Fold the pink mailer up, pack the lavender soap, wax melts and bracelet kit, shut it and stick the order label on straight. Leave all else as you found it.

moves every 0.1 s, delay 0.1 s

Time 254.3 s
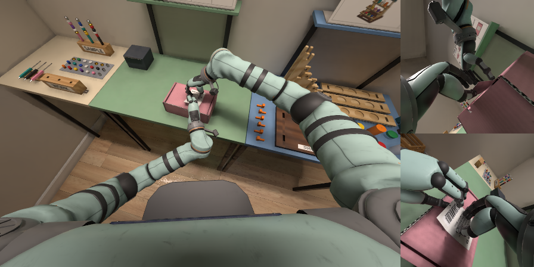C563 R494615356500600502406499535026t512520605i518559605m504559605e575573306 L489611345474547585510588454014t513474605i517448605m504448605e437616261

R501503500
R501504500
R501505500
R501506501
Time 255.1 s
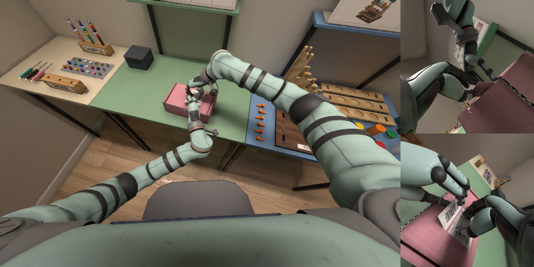C563 R494615357500600502406500535026t513520605i518559605m504558605e574573307 L489611346475547585510588454014t513475605i517448605m504448605e437616262

L499498496e496499501
L499498494t499498499
L498498493
Rt497501500 L498497492t498497499
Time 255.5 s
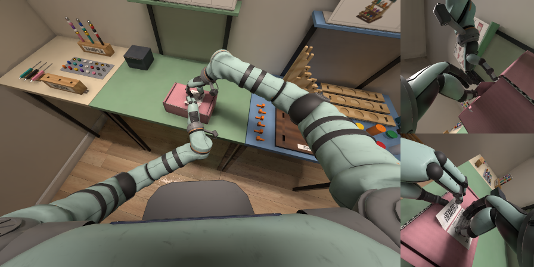C563 R494615357500600502406500535027t514519605i518559605m504558605e574573307 L489611344475547585510588454016t514476605i517448605m504448605e435616261

Rm499502501 L498498491
L497500494t500499500
Ri499500501 L497499495
L497499494
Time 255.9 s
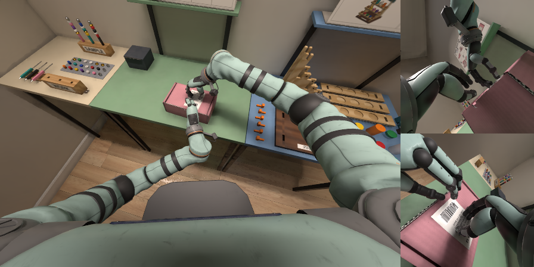C563 R494615357500600502406500535026t513520605i518559605m503559605e574574307 L487611341475547585510588454013t512473604i517448605m504448605e434617260

hold
Rt498501499m501502501
Ri500501500
hold
